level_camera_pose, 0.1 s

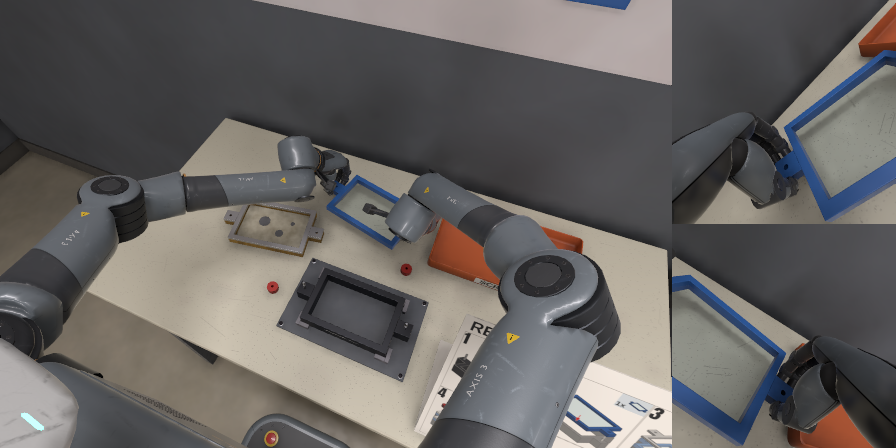R 164 776 488, 0 100 0, 59 0 81, 24, tips 16 26 123, 25 66 125, 6 66 125, -14 43 56. L -26 775 635, 0 100 0, -61 0 -79, 24, tips 16 -26 123, 25 -67 124, 6 -67 124, -13 -40 60. Base. Camera 1699, -3 83 55, 100 3 0
R541694372500600500559500581024t500500500i500500500m500500500r500500500 L494694409500600500439500421024t500500500i500500500m500500500r500500500 B500500500

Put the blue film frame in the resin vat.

R539688363500600500556500583009t503525492i499485496m500487494 L491688398500600500442500419010t503477492i499512496m500513495r500500499
